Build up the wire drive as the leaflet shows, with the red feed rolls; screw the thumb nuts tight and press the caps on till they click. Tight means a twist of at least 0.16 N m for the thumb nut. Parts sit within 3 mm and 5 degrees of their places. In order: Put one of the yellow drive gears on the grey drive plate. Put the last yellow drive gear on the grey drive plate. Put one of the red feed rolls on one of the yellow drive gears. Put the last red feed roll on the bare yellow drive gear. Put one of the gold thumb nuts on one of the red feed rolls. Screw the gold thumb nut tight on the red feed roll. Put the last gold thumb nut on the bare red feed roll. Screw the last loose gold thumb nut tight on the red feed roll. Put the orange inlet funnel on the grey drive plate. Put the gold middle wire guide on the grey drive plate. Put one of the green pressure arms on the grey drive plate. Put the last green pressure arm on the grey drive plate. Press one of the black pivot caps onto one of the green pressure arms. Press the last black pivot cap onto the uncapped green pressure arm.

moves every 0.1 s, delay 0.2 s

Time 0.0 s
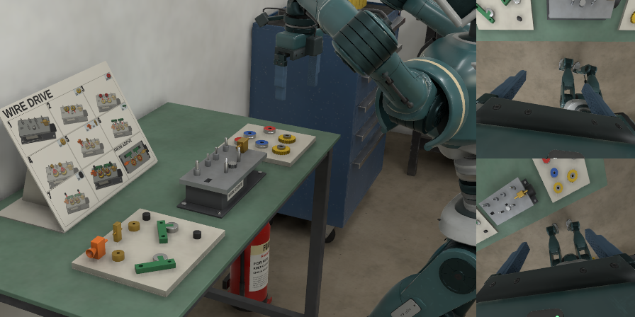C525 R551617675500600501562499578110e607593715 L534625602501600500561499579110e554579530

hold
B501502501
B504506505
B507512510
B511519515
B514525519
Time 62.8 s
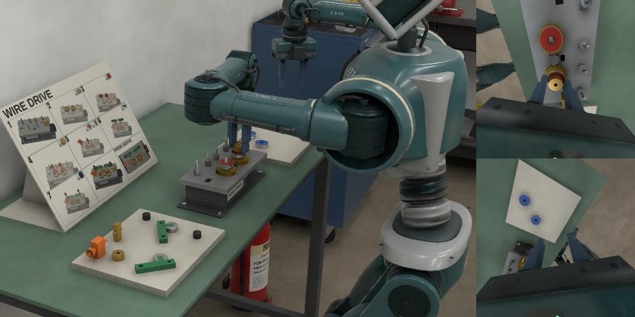C525 R541659710501600500597500525045e613617729 L505680651500600501421499562032e488623578

L499500500500448500500
L500500500500448500500
L500500500500448500500
L500500500500448500500
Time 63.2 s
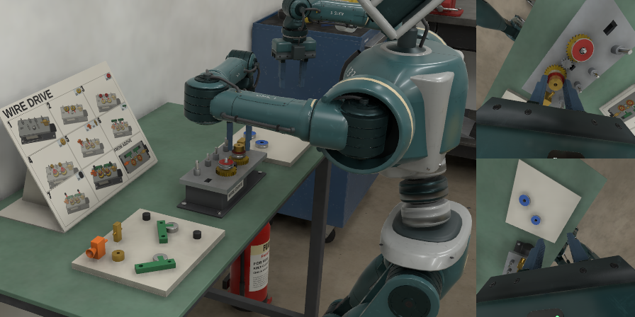C525 R541659710501600500597500525045e613617729 L505680651499600501401500488032e488623578

L500500500500448500500
L500500500500448500500
L500500500500449500500
L500500500500448500500
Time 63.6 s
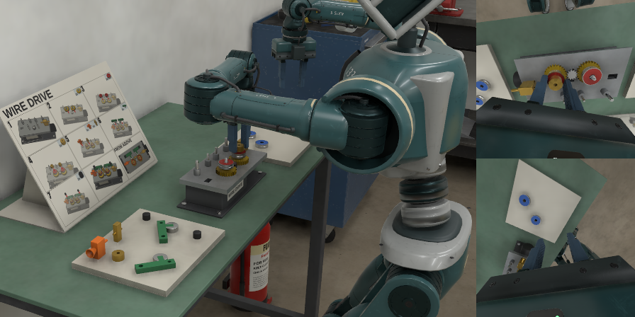C525 R541659710501600500597500525045e613617729 L505680651499600500438500421032e488623578

L500500500500448500500
L500500500500448500500
L500500500500448500500
L500500500500448500500
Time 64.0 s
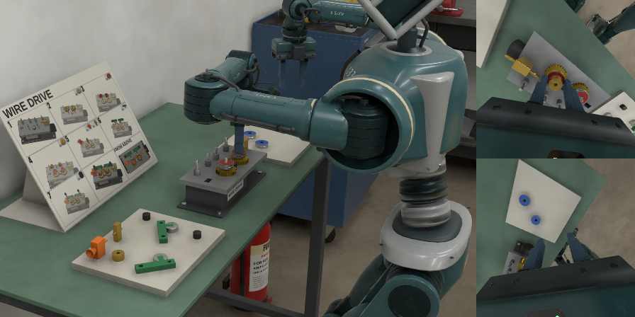C525 R541659710501600500597500525045e613617729 L506680651499600500512500401032e488622578

L500500500500452500500
L500500500500470500500
hold
hold
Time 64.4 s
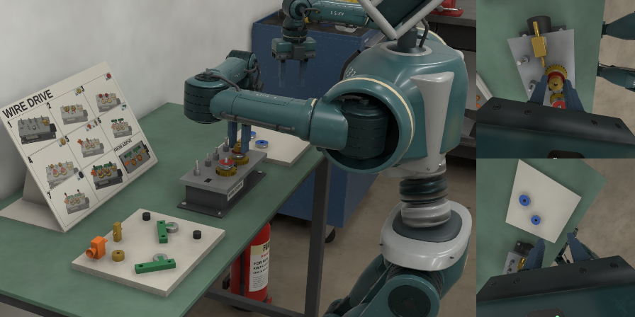C525 R541659710501600500597500525045e613617729 L506680651499600499574500433032e488622578

L500500500500500500468
hold
hold
L500500500
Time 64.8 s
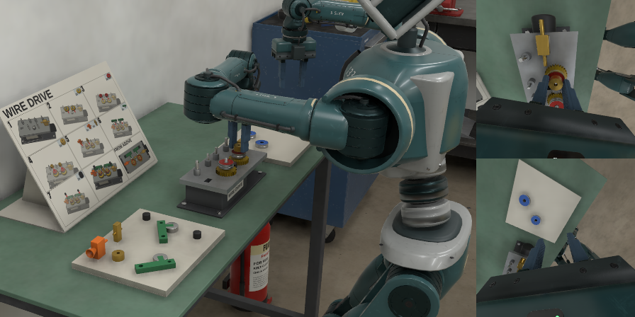C525 R541659710501600500597500525045e613617729 L506680651499600499577500436025e488622578

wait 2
L500500500500523500500
L500500500500545500500
L500500500500553500500
L500500500500553500500
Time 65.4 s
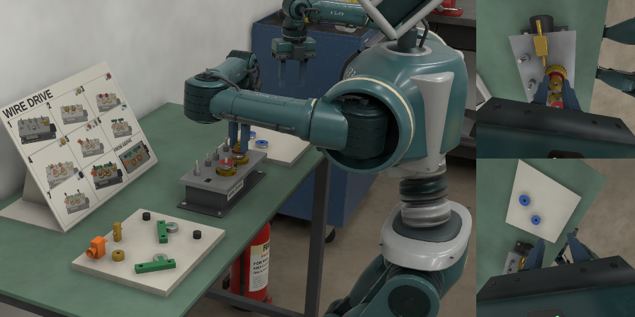C525 R541659710501600500597500525045e613617729 L506680651499600499568500427025e488622578

L500500500500553500500
L500500500500553501500
L500500500500554501500
L500500500500554500500
